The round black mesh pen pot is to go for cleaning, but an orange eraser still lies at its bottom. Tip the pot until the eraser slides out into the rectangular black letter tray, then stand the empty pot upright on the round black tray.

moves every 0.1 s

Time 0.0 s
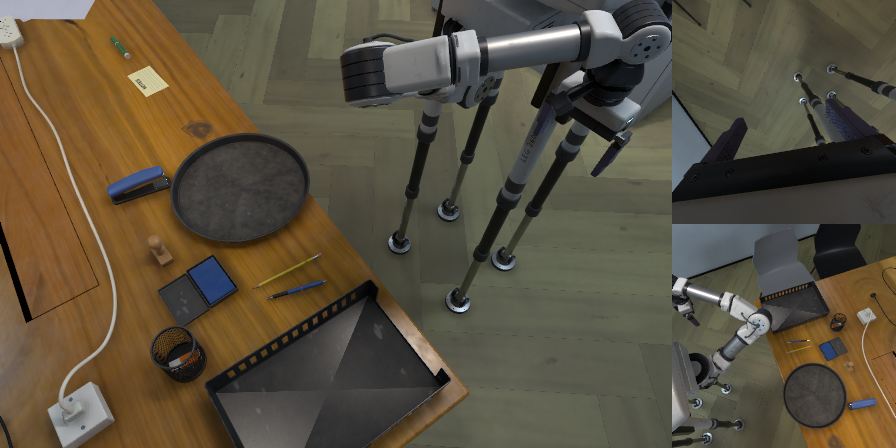C557 R599653385499600499438500578110e512618394

hold
R500500498
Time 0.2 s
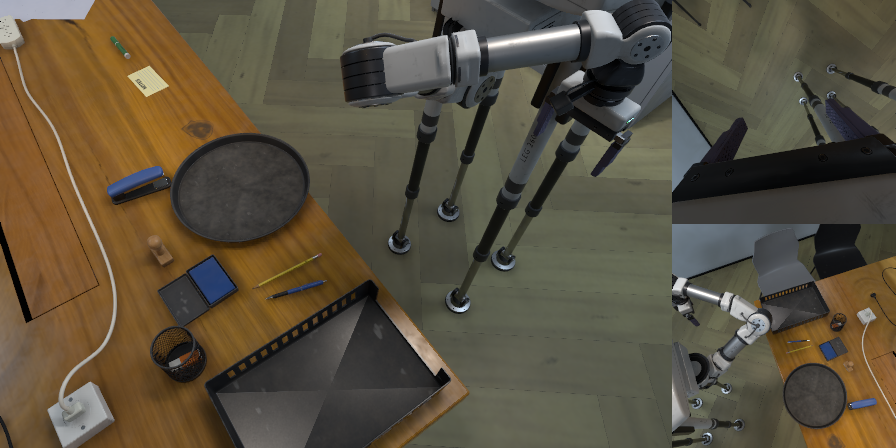C557 R599653385499600499438500578110e512618393

R499502491499502499500
R497505479497504498500e495502503
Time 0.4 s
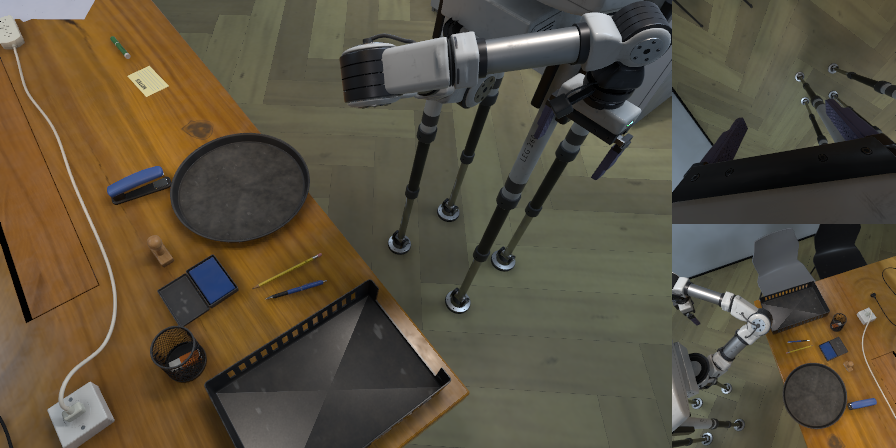C557 R599654383500600498440502580110e512619393

R493509465495506497500e491503507
R487512450493508497500e489505508
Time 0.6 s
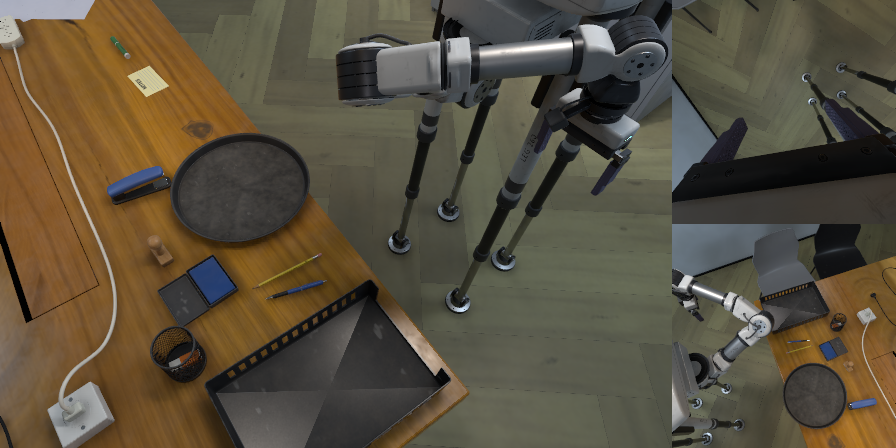C557 R597656374502600494443506582110e510619395

R478515437490510498500e486508509
R466519426487511499500e483509512
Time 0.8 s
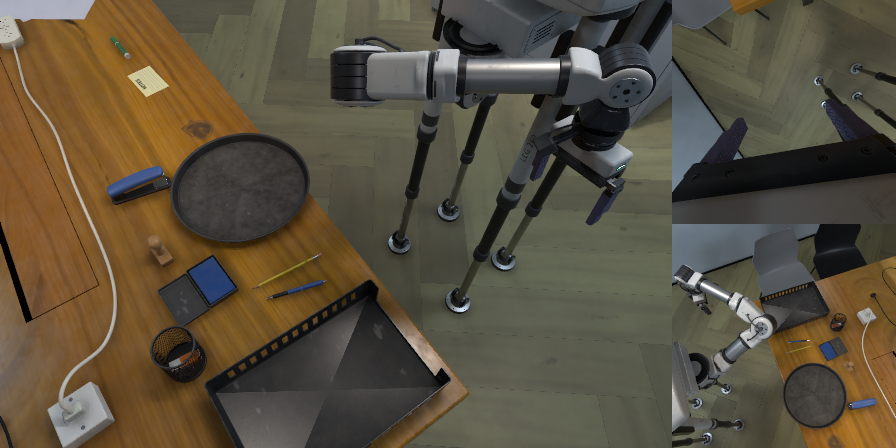C557 R592659360503599486450513586110e507621396

R449524419485512501500e480510516
R430527416484513505500e479511519
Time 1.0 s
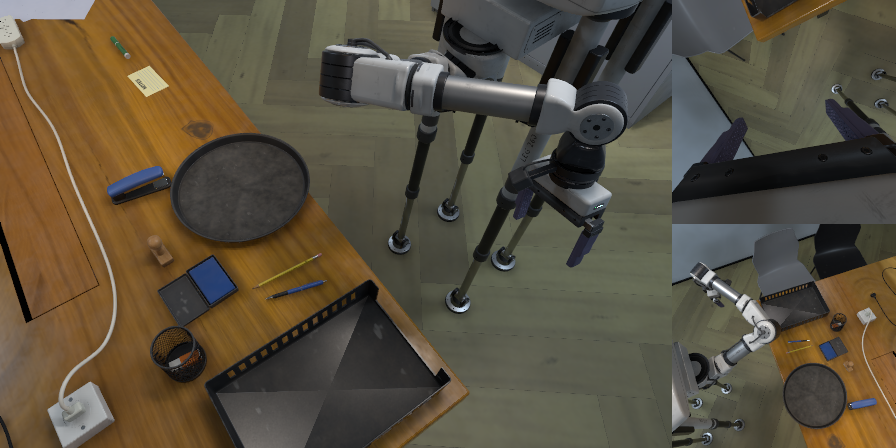C557 R580665342500597476458522588110e503623399

R411530417483513509500e478512521
R393532425483512513500e477513524
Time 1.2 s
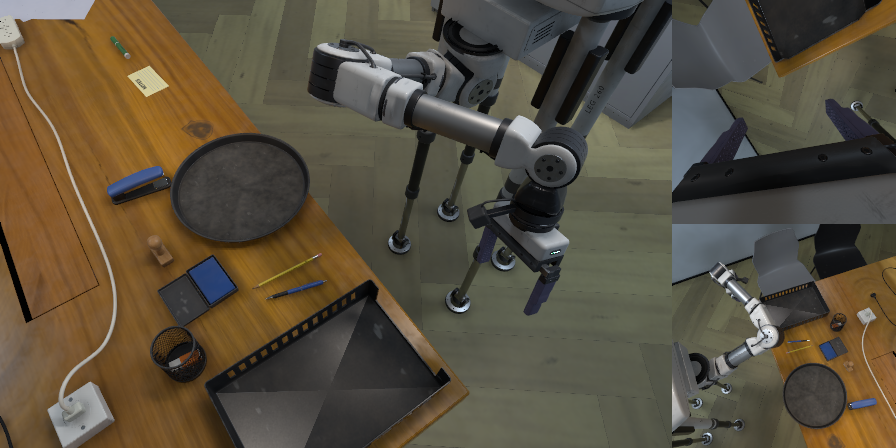C557 R560671325490593465464529589110e499626403

R378533438484511517500
R367533454487509522500
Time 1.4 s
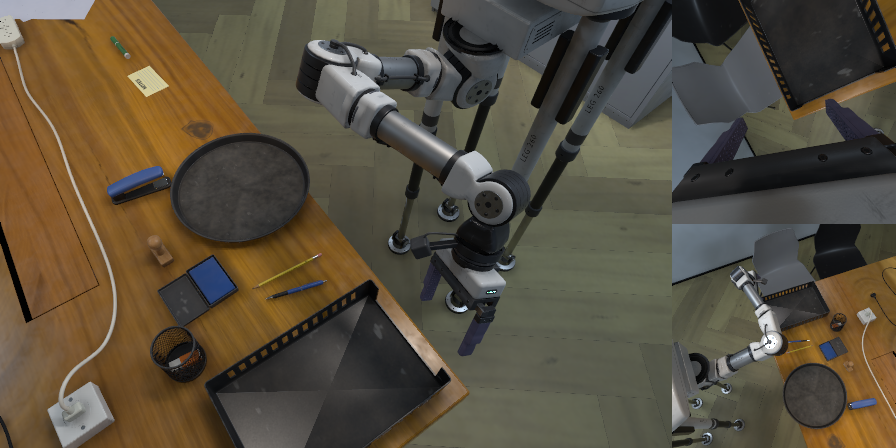C557 R533678313475587458467533588110e494629409

R362532472490507525500
R363530489494505526500
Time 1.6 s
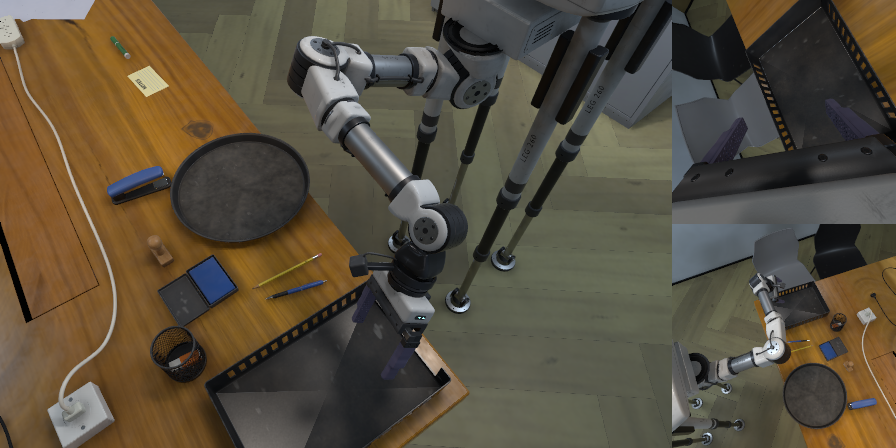C557 R504685308458578455465532588110e490632414

R370527505498503527500
R382524517501501526500e486512528
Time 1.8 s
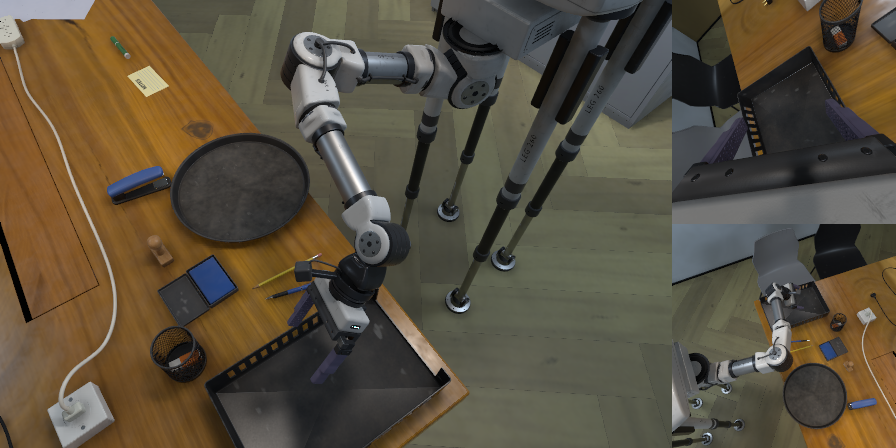C557 R477690310443569455461525589110e486634420

R397520525504500524500e487514526
R414517528506500521500
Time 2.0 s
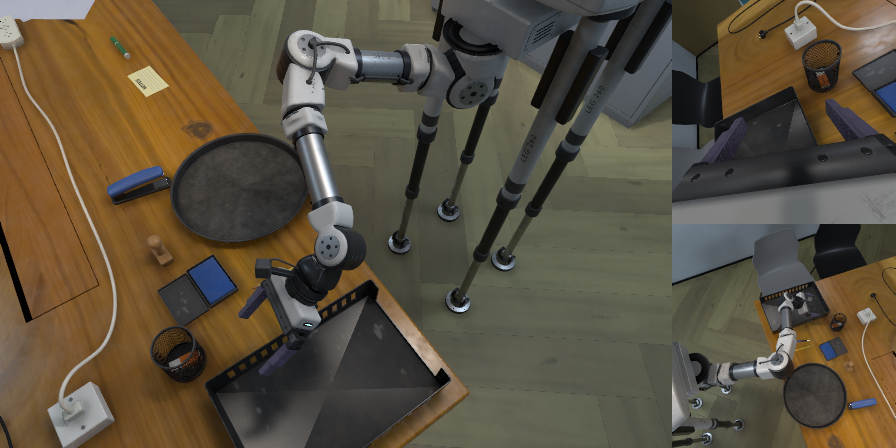C557 R456694315432560458457515589110e483637426

R432514526506499517500
R450511523505499513500
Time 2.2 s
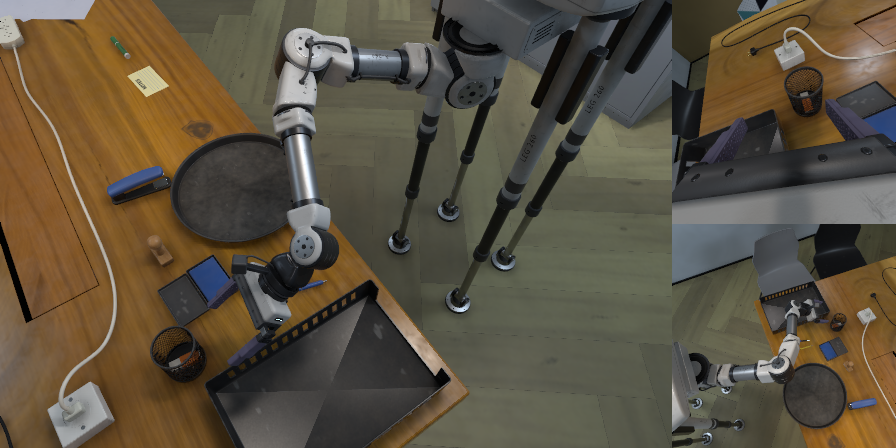C557 R443697321426554460456506590110e482638430

R466507517504500509500
R483503509502500505500
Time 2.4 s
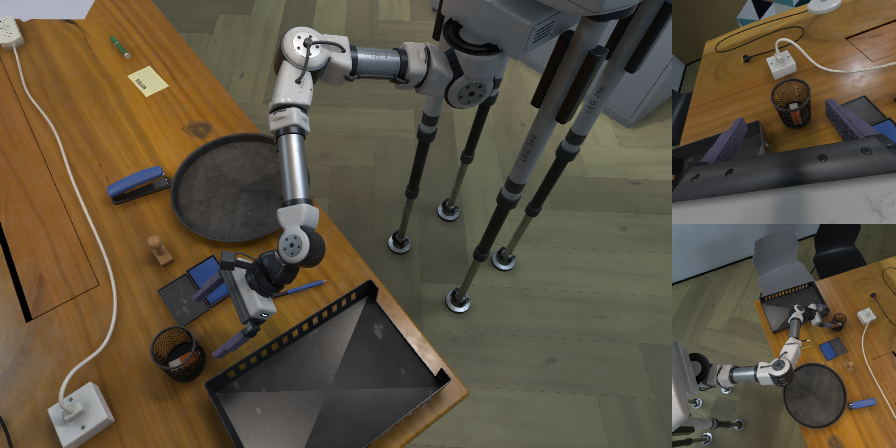C557 R437698324423551461456501590110e481639432

R495501503501500502500
hold
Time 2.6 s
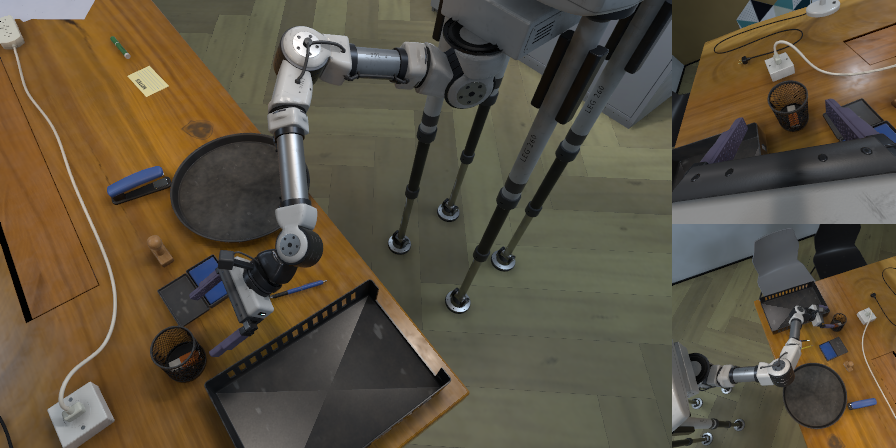C557 R436698324422550462455500590110e481639432

hold
hold
R500500500
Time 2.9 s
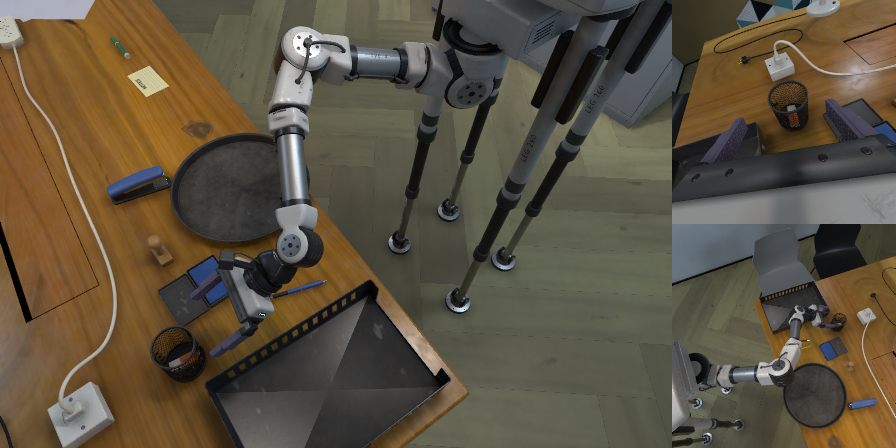C557 R436698324422550462456500590110e481639432

R499501499
R495505498
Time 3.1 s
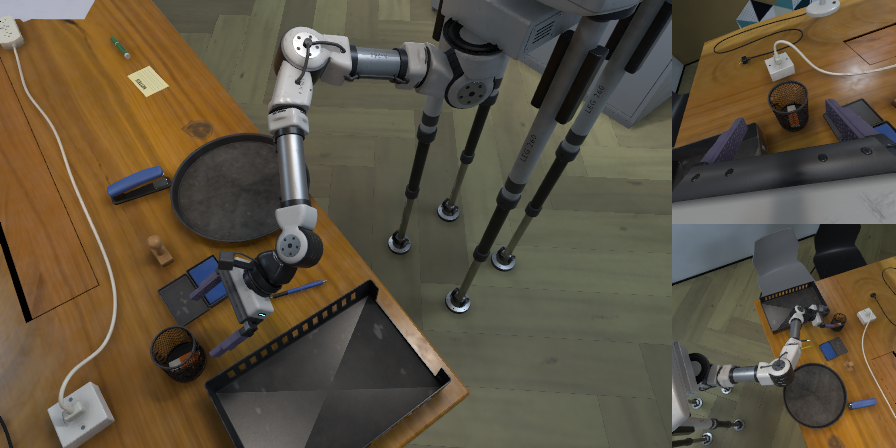C557 R436698324422550462456500590110e481639432

R490510495
R482517491
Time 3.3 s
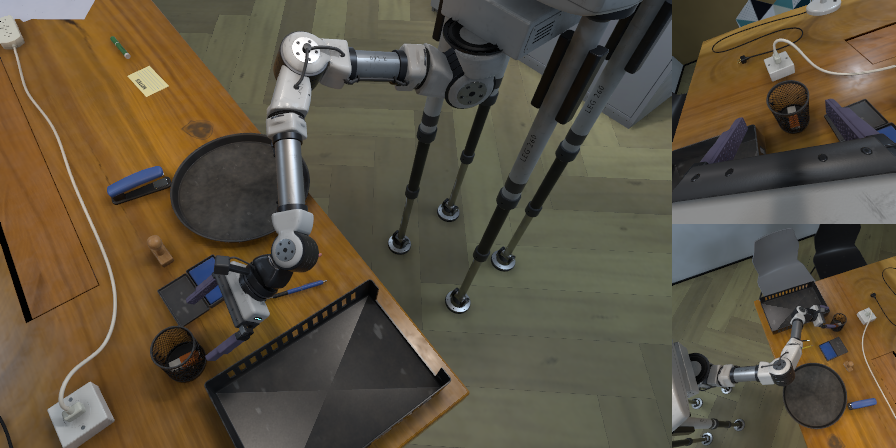C557 R433701323423550462456500590110e481641431

R476523487
R473527486
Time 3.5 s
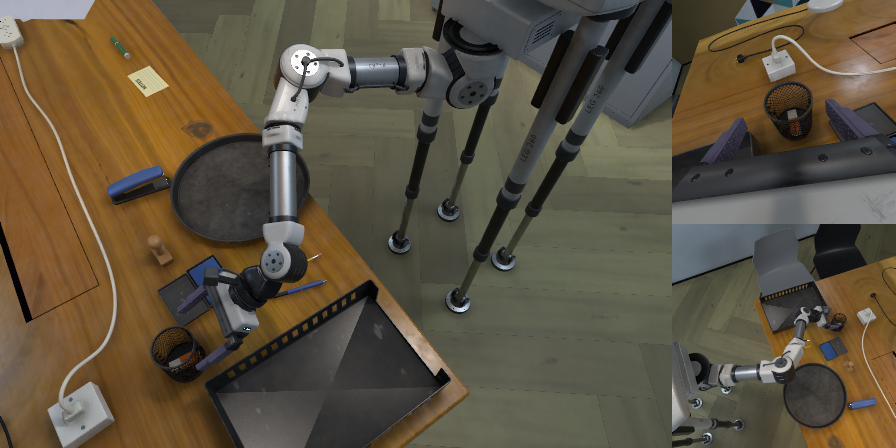C557 R428706320422550462456500590110e481645428

R474525487
R479519489
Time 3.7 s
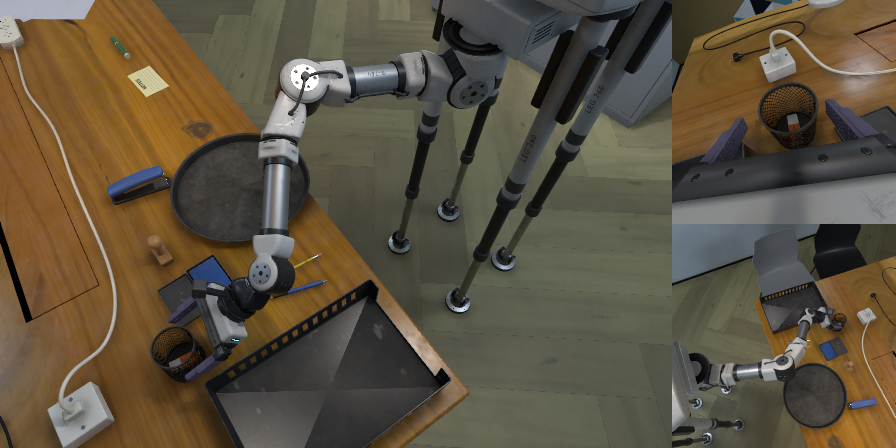C557 R422711317422550462456500590110e481650424

R484514491
R488510494
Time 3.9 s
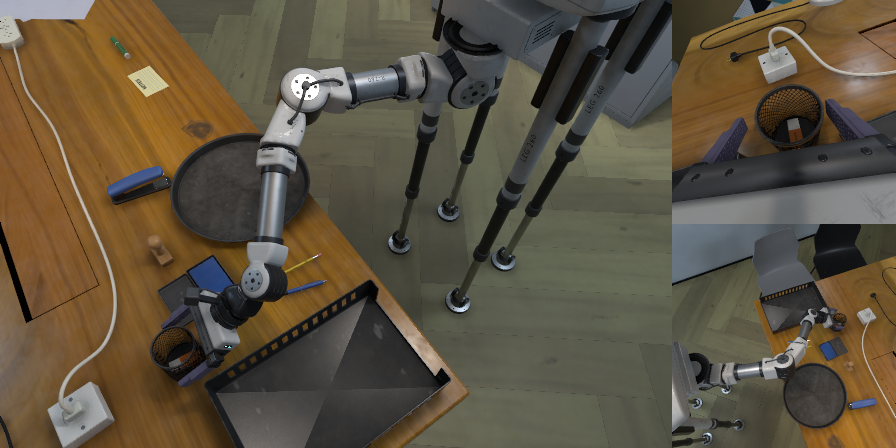C557 R419714315422550462456500590110e481654422

R492507496
R496503498
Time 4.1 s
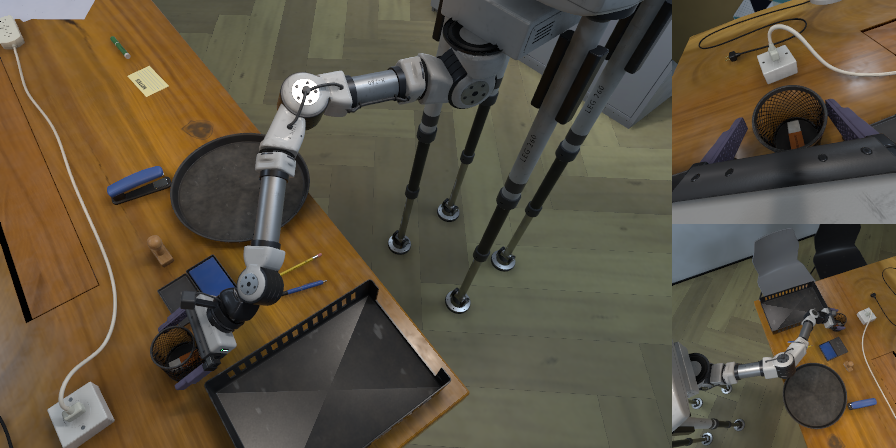C557 R418715315422550462456500590110e481655420

hold
hold
R498500503500500500460
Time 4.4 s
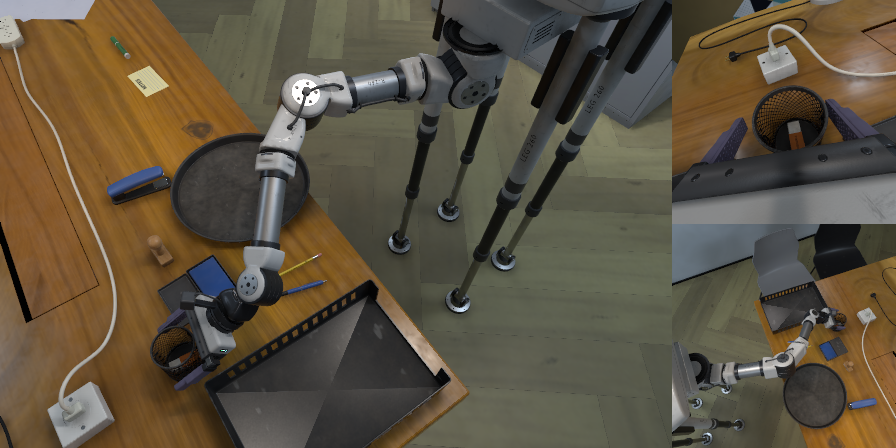C557 R418715315422550462456500590110e481656420

R497500506500500500460
R497499505500500500460
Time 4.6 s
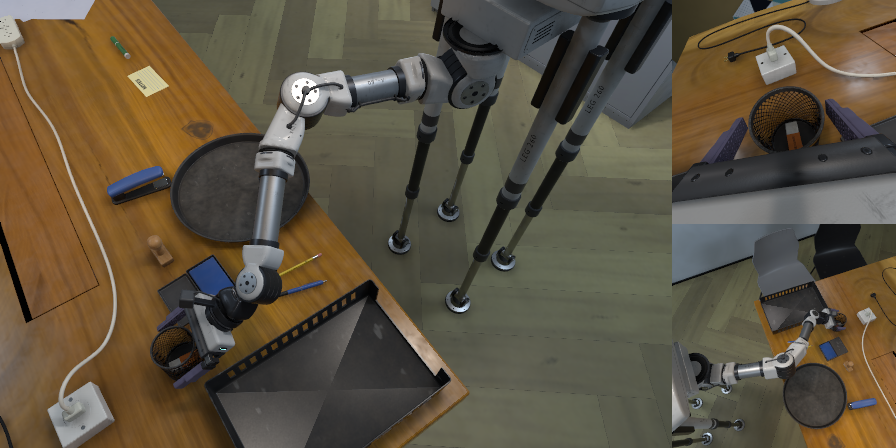C557 R417715316422550462456500590103e481655421

R499499502500500500460
R500500500500500500460
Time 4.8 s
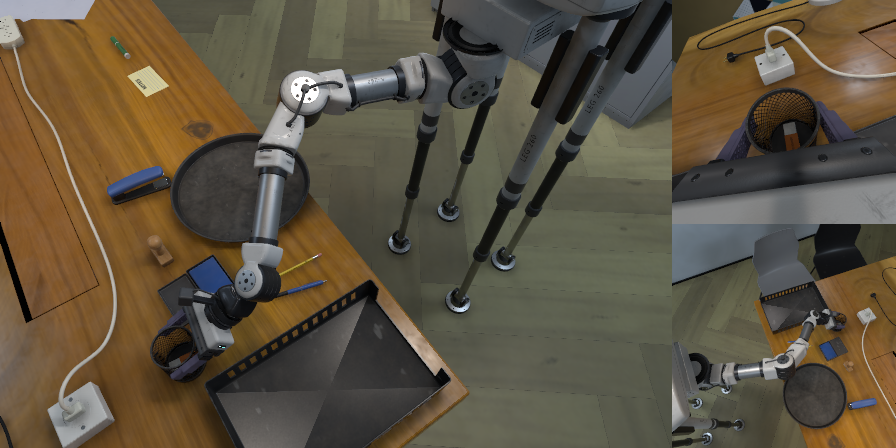C557 R417715316422550462456500590080e481655422

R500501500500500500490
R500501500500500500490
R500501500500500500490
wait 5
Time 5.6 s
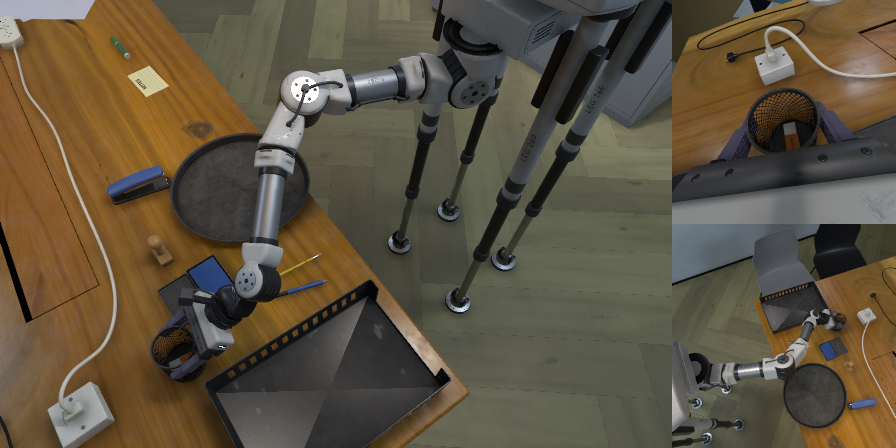C557 R417715316422550462456500590079e481655422

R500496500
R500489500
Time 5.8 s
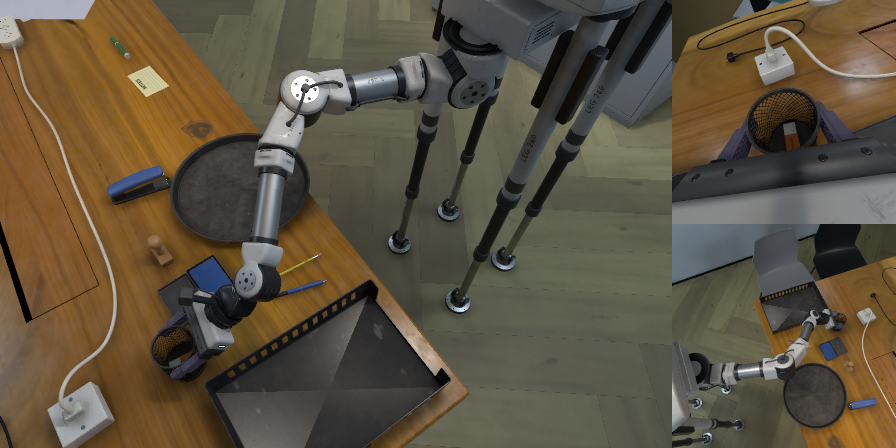C557 R417714316422550462456500590079e481655422

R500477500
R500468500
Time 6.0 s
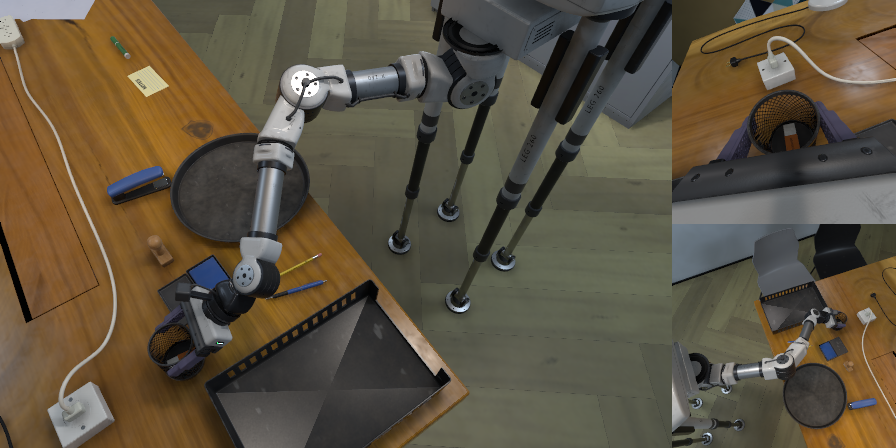C557 R417709316422550462455500590080e481652422

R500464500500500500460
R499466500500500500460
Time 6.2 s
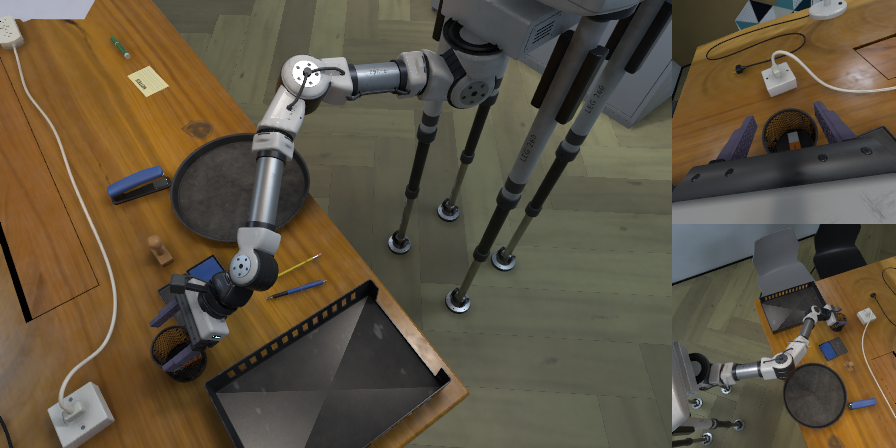C557 R417701316422550461455500590081e481648423

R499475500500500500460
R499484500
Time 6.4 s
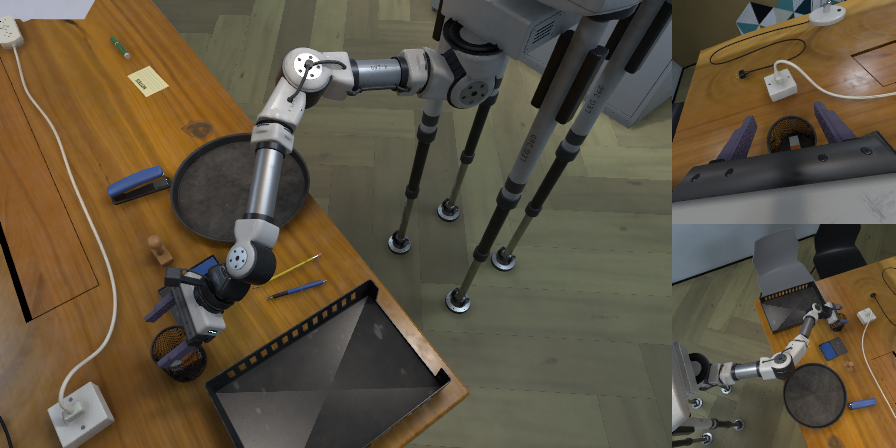C557 R417696316423550461455500590080e482644424

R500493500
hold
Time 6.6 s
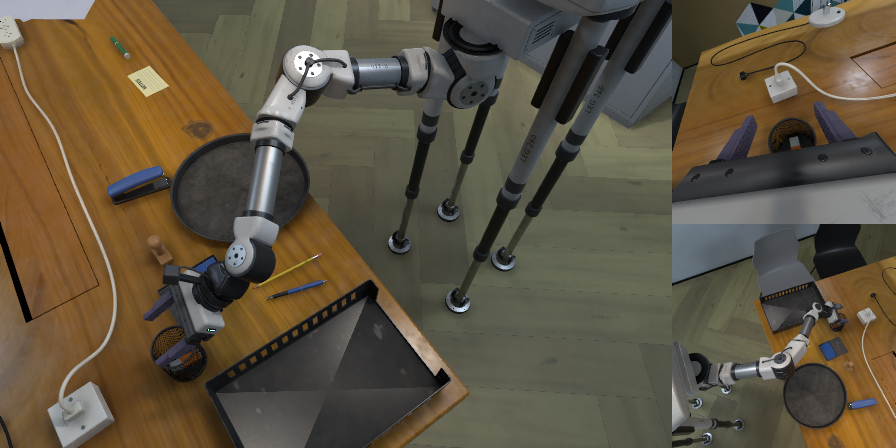C557 R417695316423550461455500590080e482643424

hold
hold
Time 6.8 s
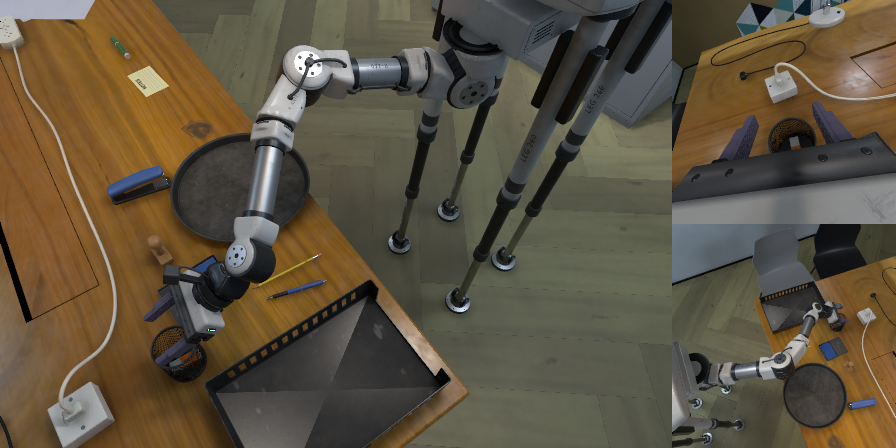C557 R417695316423550461455500590069e482643424

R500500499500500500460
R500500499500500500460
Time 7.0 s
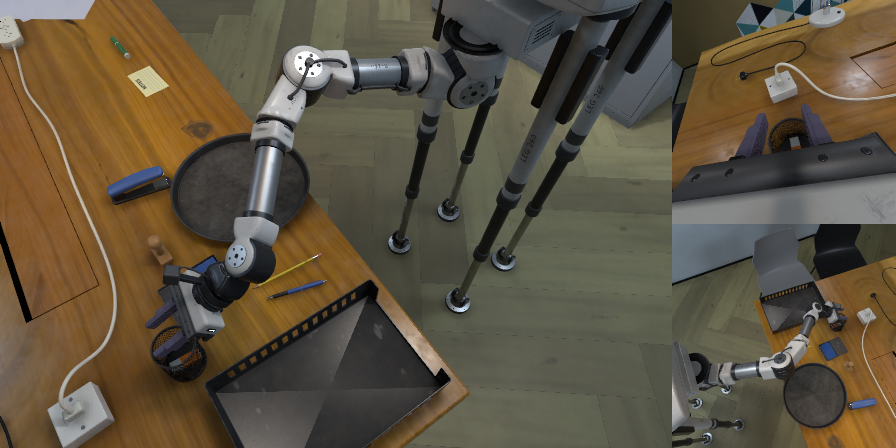C557 R417695316423550461455500590040e482644424

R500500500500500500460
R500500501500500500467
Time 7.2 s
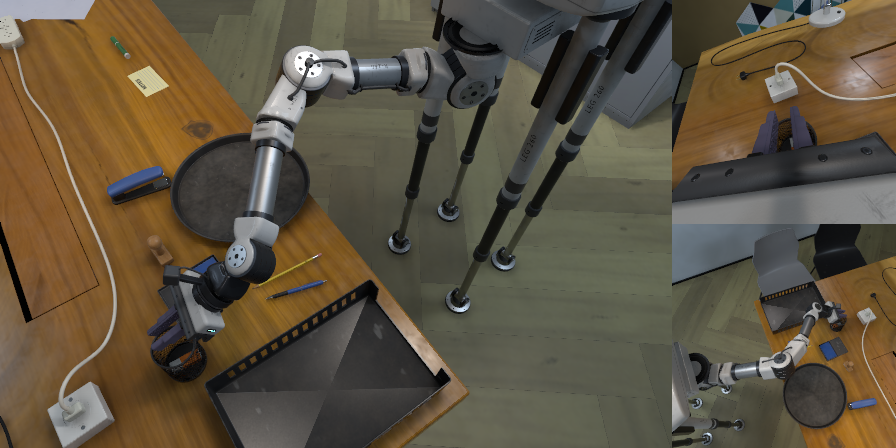C557 R417695316423550461455500590011e482644424

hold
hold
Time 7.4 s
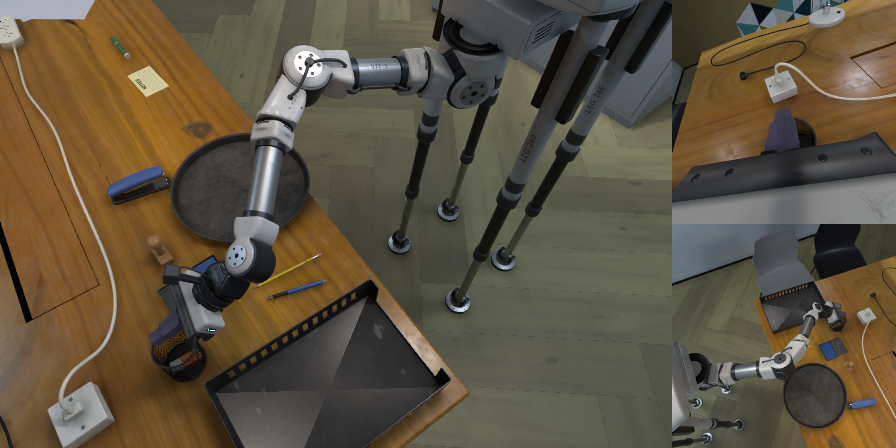C557 R417695316423550461455500590000e482643424

R500500499500500500540
R500500499500500500540
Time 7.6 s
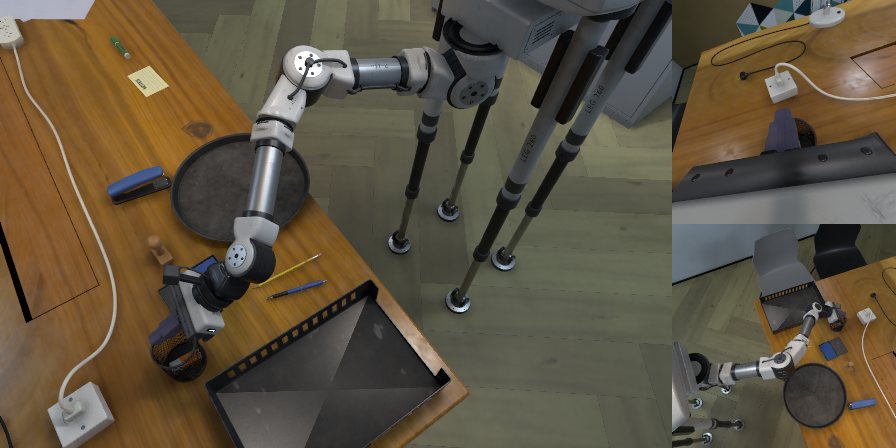C557 R417695316423550461455500590000e482643424

R500500500500500500540
R500500501500500500540
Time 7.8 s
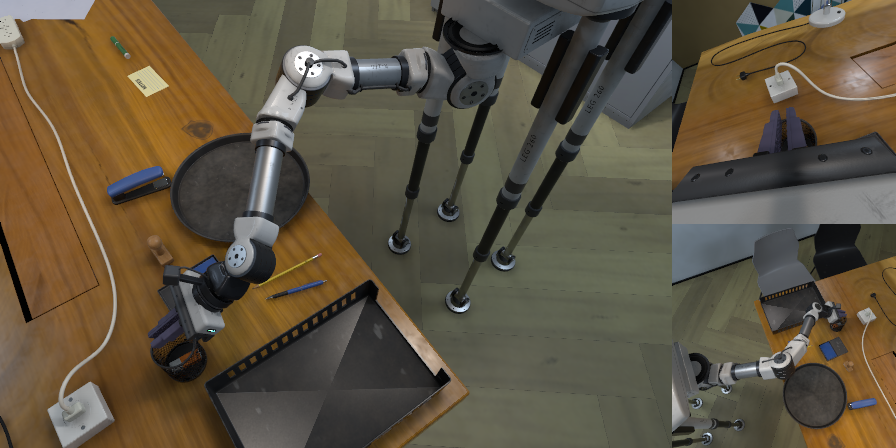C557 R417695316423550461455500590016e482644424

R500500500500500500540
R500500500500500500540
